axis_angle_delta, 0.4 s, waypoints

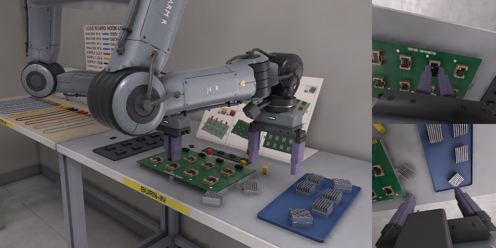R 247 -305 123, 0 0 -100, 0 -100 0, 94. L 243 16 55, 0 0 -100, 0 100 0, 16. Base. Camera -408 -631 403, 71 65 -26, 68 -74 1

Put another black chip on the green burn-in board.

right position: 0.0 0.0 0.0
left position: 0.0 0.0 -0.4; rotation: -0.74 -0.51 -0.45 0.2; gripper: 1.3
